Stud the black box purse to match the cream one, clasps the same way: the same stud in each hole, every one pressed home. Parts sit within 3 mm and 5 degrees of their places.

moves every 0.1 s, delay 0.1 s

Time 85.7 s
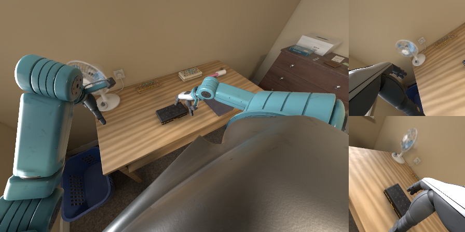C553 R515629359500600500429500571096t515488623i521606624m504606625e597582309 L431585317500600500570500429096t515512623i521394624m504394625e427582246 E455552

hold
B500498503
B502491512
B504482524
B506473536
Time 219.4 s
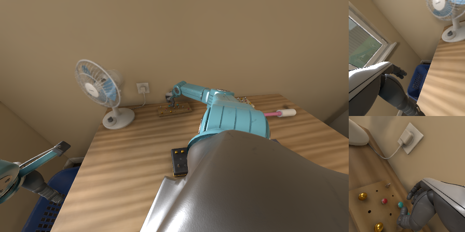C542 R491632428497600505448494585013t517527606i517567608m506543574e547568348 L416584272500600500593500463096t515512623i521394624m504394625e415565200 E432542

R498513499
R500509499
R501506500
hold
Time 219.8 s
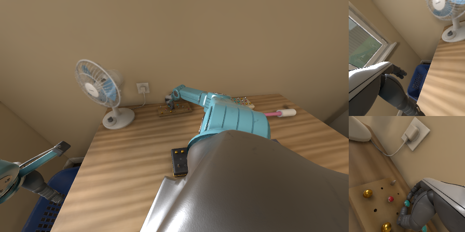C542 R490637427497600505448494585013t517527606i517567608m506543574e544572347 L416584272500600500593500463096t515512623i521394624m504394625e415565200 E432542

R500502500
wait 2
R500502501
R500502502
R500502502
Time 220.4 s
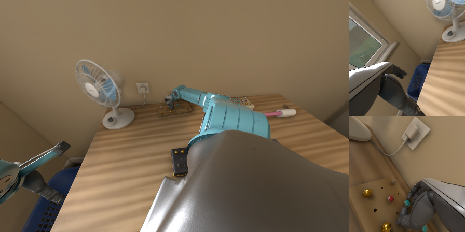C542 R490637428497600505448494585013t517527606i517567608m506543574e544572348 L416584272500600500593500463096t515512623i521394624m504394625e415565200 E432542

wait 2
Rt500500501
hold
Rt501505501i501495500
hold
Rt500504500i500495500
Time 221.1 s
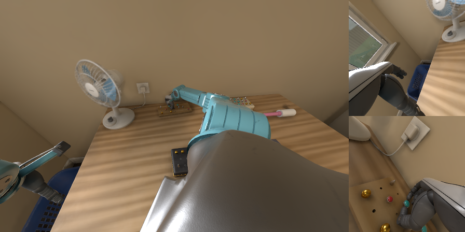C542 R490637428497600505448494585011t517528606i517566608m506543574e543572348 L416584272500600500593500463096t515512623i521394624m504394625e415565200 E432542

Rt500502500i501495500
Rt500497500i501495500
Rt500499499i500498498
Rt500502499i500498498m500500498
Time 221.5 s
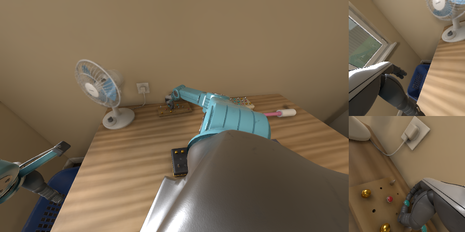C542 R490637428497600505448494585006t518531606i518560609m506543574e543572348 L416584272500600500593500463096t515512623i521394624m504394625e415565200 E432542

Rt500505498i500497497m500500497
R501498500m500500497
R500491500t501505499i501494498m500500497
R500481499500498501500m500500497
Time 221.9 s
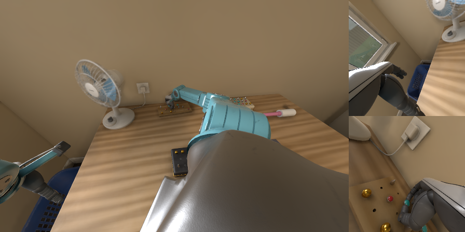C542 R490637428497600505448494585005t518532606i518561607m506543571e543572348 L416584272500600500593500463096t515512623i521394624m504394625e415565200 E432542

R501471498500494501500m500500497
R502465492500489500500t500504498m500500497e519481501
R504461483500485500500e526486496
R508465470499483500500m500500497e532497487
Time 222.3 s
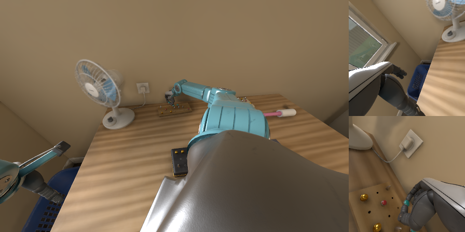C542 R490627426496600505441494581005t518532607i518560608m506543567e549566348 L416584272500600500593500463096t515512623i521394624m504394625e415565200 E432542

R513474458499482500500
R517485450500482500500
R518495445500482500500m500501498
R517499444499482500500
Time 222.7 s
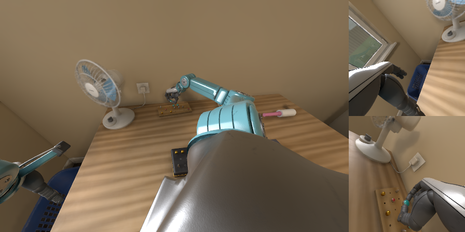C542 R495615410495600504423494563005t518532606i518560608m507543564e563568340 L416584272500600500593500463096t515512623i521394624m504394625e415565200 E432542

R516500444499482500500
R516500444499483500500
R517501445499483500500
R517501445499482500500
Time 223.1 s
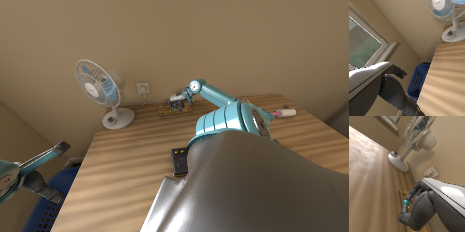C542 R502615387494600504409493542005t518532606i518560608m507544563e576575326 L416584272500600500593500463096t515512623i521394624m504394625e415565200 E432542

R517501444499482500500e522500466
R517501443498482500500
R516501444498482500500
R514502444499482500500
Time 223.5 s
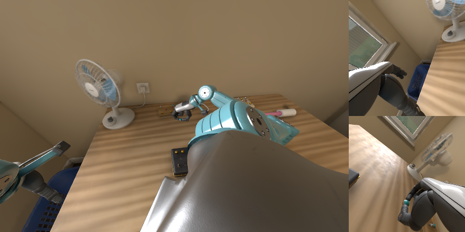C542 R509614364494600502402494517005t518532606i518560608m507544563e585575311 L416583272500600500593500463096t515512623i521394624m504394625e415565200 E432542

R514503443499482500500e510505460
R514505442499482500500e506509457
R514507443499482500500e504507457
R512510449499482500500e499510461
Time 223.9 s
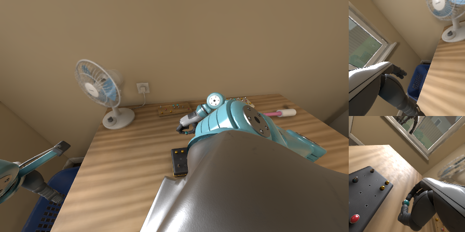C542 R515616340494600501401494492005t518532606i518560608m507544563e590577294 L416584272500600500593500463096t515512623i521394624m504394625e415565200 E432542

R511513458498482500500e497508471
R509514468498484500500e499503480
R507512477499488500500
R504508485499492500500
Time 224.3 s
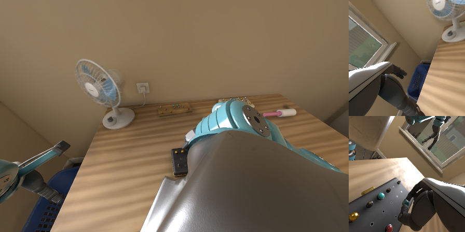C542 R520620323494600498406494468005t518532606i518560608m507544563e590579281 L416583272500600500593500463096t515512623i521394624m504394625e415564200 E432542

R502504493
hold
hold
hold
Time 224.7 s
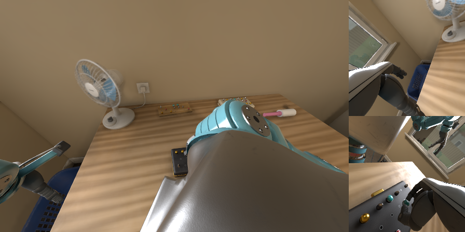C542 R522622319494600497408494461005t518532606i518560608m507544563e590578279 L416583272500600500593500463096t515512623i521394624m504394625e415564200 E432542

R499502499
R500505498
R500506498
R500505499
R500503500
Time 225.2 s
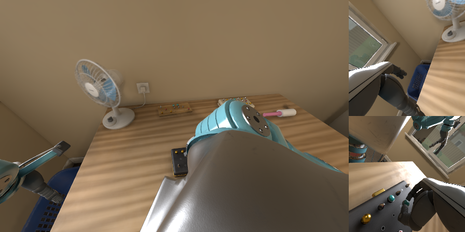C542 R522624318494600497408494461005t518532606i518560608m507544563e590579278 L416583272500600500593500463096t515512623i521394624m504394625e415564200 E432542

R501502500
hold
R500501500
hold
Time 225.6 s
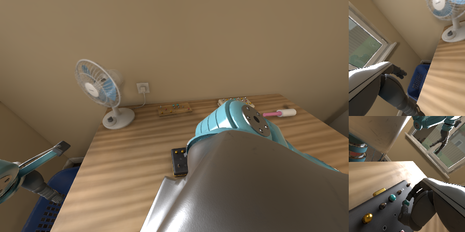C542 R522625318494600497408494461005t518532606i518560608m507544563e590579278 L416583272500600500593500463096t515512623i521394624m504394625e415564200 E432542

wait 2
R500501500
R500503500
R500505500
R500505500
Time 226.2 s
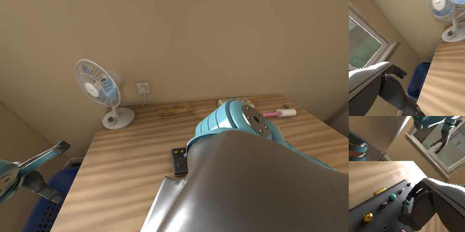C542 R522626318494600497408494461005t518532606i518560608m507544563e590579278 L416583272500600500593500463096t515512623i521394624m504394625e415564200 E432542

R500503500
hold
hold
R499504500
R499506500
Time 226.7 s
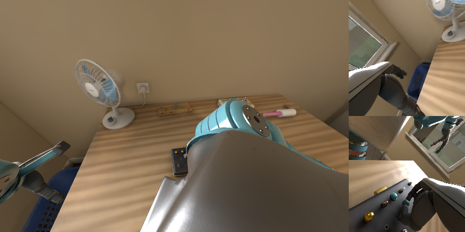C542 R522627318494600497408494461005t518532606i518560608m507544563e589580277 L416583272500600500593500463096t515512623i521394624m504394625e415564200 E432542

R499505500
R500503500
R499500500
R499497500
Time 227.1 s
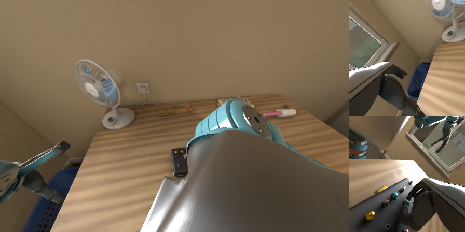C542 R522628318494600497408494461005t518532606i518560608m507544563e589580277 L416583272500600500593500463096t515512623i521394624m504394625e415565200 E432542

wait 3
Rt500502499i501497499
Rt500500499i500500501
Rt500499500i500501500
Rt500498500i500502500
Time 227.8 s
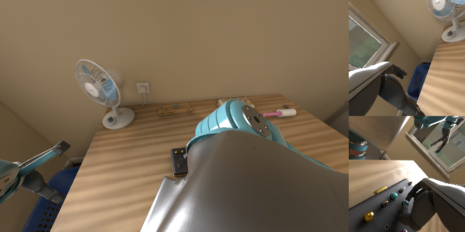C542 R521627318494600497408494461006t518531607i518560609m507544563e589580277 L416583272500600500593500463096t515512623i521394624m504394625e415564200 E432542

Rt500497500i500503499
Rt500497500
Ri499502500
Rt499501500i499502500m500499505
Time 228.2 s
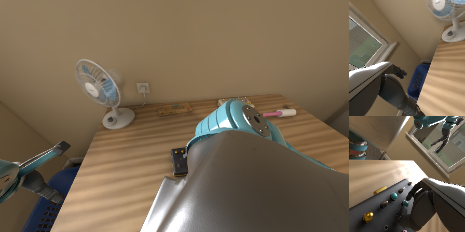C542 R521627318494600497408494461011t519528607i518563608m507544563e589580278 L416583272500600500593500463096t515512623i521394624m504394625e415564200 E432542

R500496500t499501499m500498507
R501489500m500499508
R500481503500502500500m500500506
R499474509500505500500t500501500m500501504
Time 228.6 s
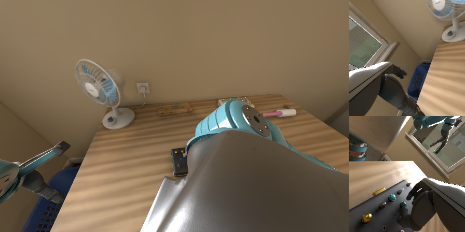C542 R522624318494600497408494461010t518528606i517565608m507543571e590579278 L416583272500600500593500463096t515512623i521394624m504394625e415564200 E432542

R496475521500508500500
R492482535500511500500
R489489548500513500500m500500501
R489494556500514500500
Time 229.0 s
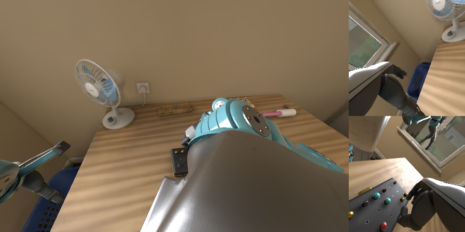C542 R519615329494600498404494474010t518529606i517565608m507543573e590578285 L416583272500600500593500463096t515512623i521394624m504394625e415564200 E432542

R489498559501514500500
R489500558501514500500
R490501557501514500500
R490501557501514500500
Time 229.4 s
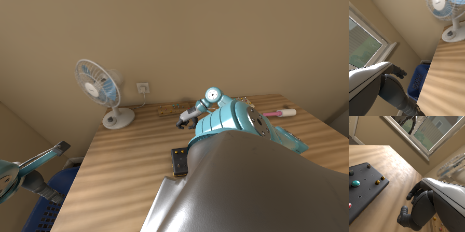C542 R514614353494600499400494493010t518529606i517565608m507543574e586580303 L416583272500600500593500463096t515512623i521394624m504394625e415564200 E432542

R489500557501514500500
R488499556501514500500
R488499556501514500500
R489499557501514499500
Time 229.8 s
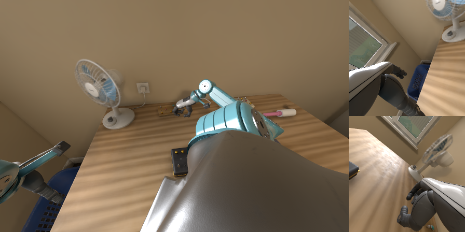C542 R509614377494600500401494513010t518529606i517565608m507543574e579579318 L416583272500600500593500463096t515512623i521394624m504394625e415564200 E432542

R489502557501514499500
R488506558501513500500
R489513557501513500500
R491521554501514500500
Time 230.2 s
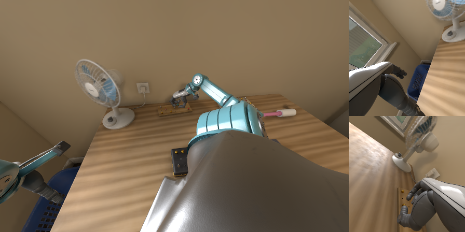C542 R504615401494600501405494532010t518529606i517565608m507543574e568575333 L416583272500600500593500463096t515512623i521394624m504394625e415564200 E432542

R494526546501514499500
R496528536502514499500
R497526525502512500500
R497523517501510500500
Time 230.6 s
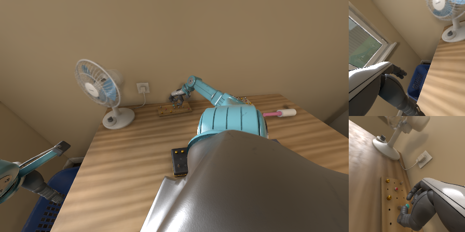C542 R502625419495600502414494550010t518529606i517565608m507543574e556572343 L416583272500600500593500463096t515512623i521394624m504394625e415564200 E432542

R497516510501506499500
R498508504
hold
hold
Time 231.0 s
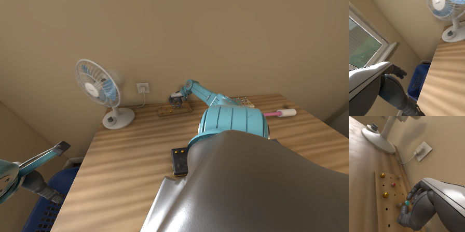C542 R501630423495600503418494556010t518529606i517565608m507543574e551574344 L416583272500600500593500463096t515512623i521394624m504394625e415564200 E432542

hold
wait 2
R498507499
R496514498
R497516498
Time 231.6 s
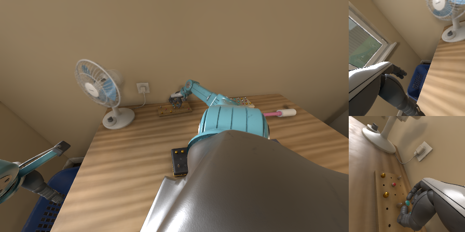C542 R501631422496600504417494556010t518529606i517565608m507543574e550574344 L416583272500600500593500463096t515512623i521394624m504394625e415564200 E432542

R499513499
R500510499
R500507499
R500504500
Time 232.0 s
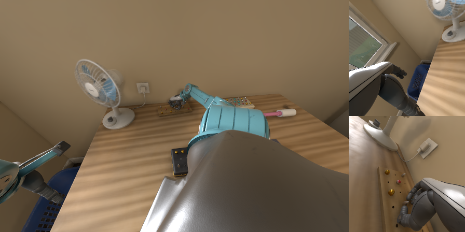C542 R500637422496600504418494556010t518529606i517565608m507543574e548577343 L416583272500600500593500463096t515512623i521394624m504394625e415564200 E432542

hold
hold
Rt500502501i501497500
Rt500504501i501495500
Ri501495500
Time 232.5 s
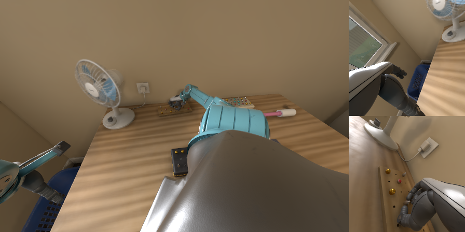C542 R500637422496600504417494556009t518530606i518564608m507543574e548577344 L416583272500600500593500463096t515512623i521394624m504394625e415565200 E432542

Rt500503500i500495500
Rt500502500i500495500
Rt500502500i500495500
R500501500t500498500i500499499
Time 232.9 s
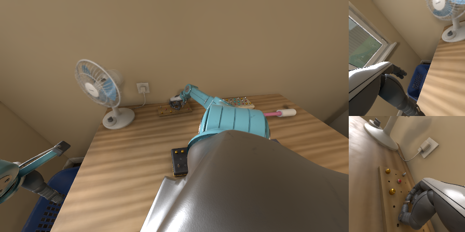C542 R500637422496600504417494556002t518533606i518558608m507543574e548577344 L416583272500600500593500463096t515512623i521394624m504394625e415565200 E432542

R500496500t500501499i500498498m500500499
R500488500t501503498i501496497m500500497
R499476500500496501500t501505498
R500468498500491501500t501505498i501495498m500500497
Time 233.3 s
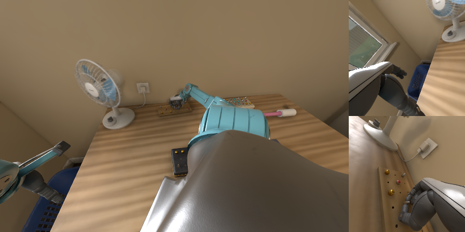C542 R500635422496600504417494556001t518534606i519557607m507543573e549576344 L416583272500600500593500463096t515512623i521394624m504394625e415564200 E432542

R503461492500487500500m500500497
R507461482499484500500m500500497
R512468467499482500500i501494498m500500497
R517479455499482500500m500500497
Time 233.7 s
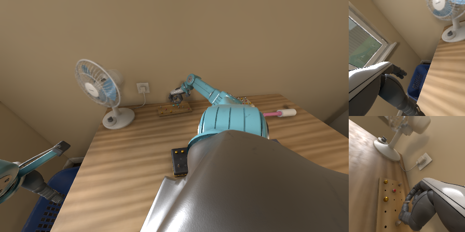C542 R501620418494600503409494541001t518534606i519557607m507543569e554571344 L416583272500600500593500463096t515512623i521394624m504394625e415564200 E432542

R520489448500483500500e535510473
R519495446500483500500t500505498m500500497
R518499445499482500500
R517501445498482500500
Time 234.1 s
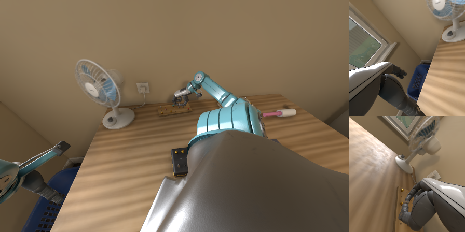C542 R508614398494600502402494517001t518534606i519556608m507543566e568574334 L416583272500600500593500463096t515512623i521394624m504394625e415564200 E432542

R519502444499482500500m500501498
R520502444499482500500
R520502445499482500500
R519501447498482500500
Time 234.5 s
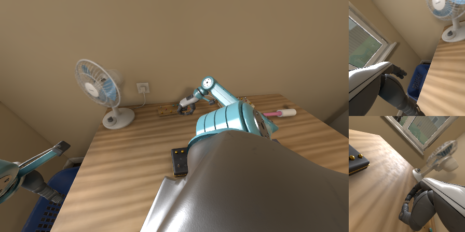C542 R516614375494600501401494492001t518534606i519556608m507544563e577579320 L416583272500600500593500463096t515512623i521394624m504394625e415564200 E432542

R520501448498482500500
R521500449499482500500
R521502448499482500500
R520505448499482500500
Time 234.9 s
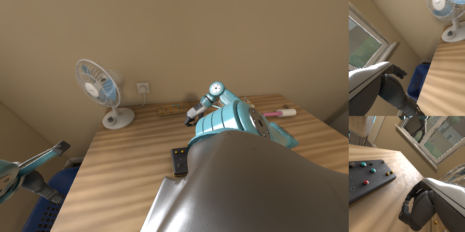C542 R525614354494600499406494467001t518534606i519556608m507544563e584580306 L416583272500600500593500463096t515512623i521394624m504394625e415564200 E432542

R517507448499482500500
R514509450499482500500
R513511457499482500500
R512512465499483500500
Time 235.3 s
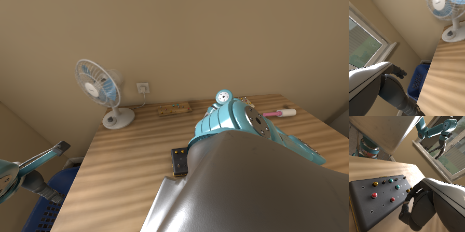C542 R532617332495600498417495444001t518534606i519556608m507544563e589579292 L416583272500600500593500463096t515512623i521394624m504394625e415564200 E432542

R509511474499486500500
R506509482499490500500
R503506491499494500500
hold
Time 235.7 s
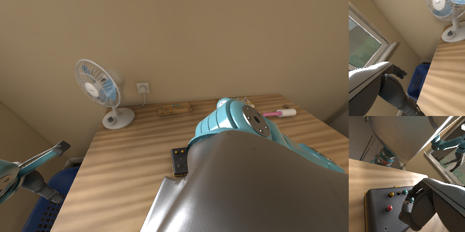C542 R536621321496600496431494428001t518534606i519556608m507544563e591578285 L416583272500600500593500463096t515512623i521394624m504394625e415564200 E432542

hold
hold
R499503499
R499506499
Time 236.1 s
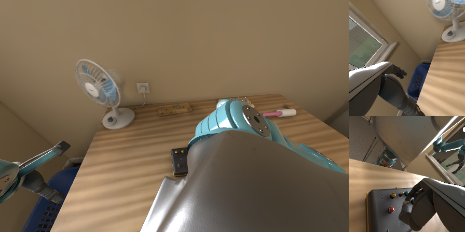C542 R537622320496600496432494427001t518534606i519556608m507544563e591578285 L416583272500600500593500463096t515512623i521394624m504394625e415564200 E432542

R500507499
R500506499
R500504500
R500503500
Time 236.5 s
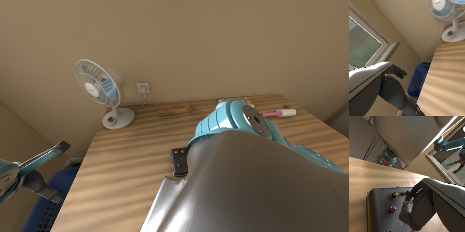C542 R536624319496600495432494427001t518534606i519556608m507544563e590578284 L416583272500600500593500463096t515512623i521394624m504394625e415564200 E432542

hold
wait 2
R499501501
R499502501
R500504501
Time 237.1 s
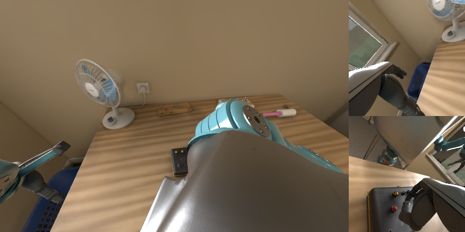C542 R536625320496600495432494427001t518534606i519556608m507544563e590579284 L416583272500600500593500463096t515512623i521394624m504394625e415564200 E432542

R500504501
R500503500
R500501500
hold
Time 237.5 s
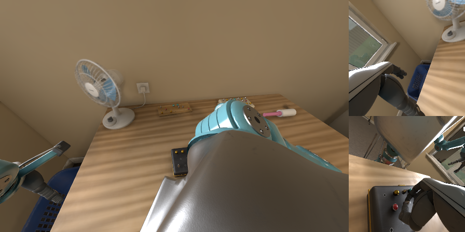C542 R536627320496600495432494427001t518534606i519556608m507544563e590579284 L416583272500600500593500463096t515512623i521394624m504394625e415564200 E432542

hold
R500504500
R500508499
hold
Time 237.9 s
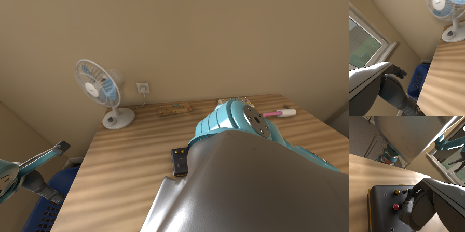C542 R536628320496600496432494427001t518534606i519556608m507544563e590580284 L416583272500600500593500463096t515512623i521394624m504394625e415564200 E432542

hold
R500499499
R500496499
hold
hold
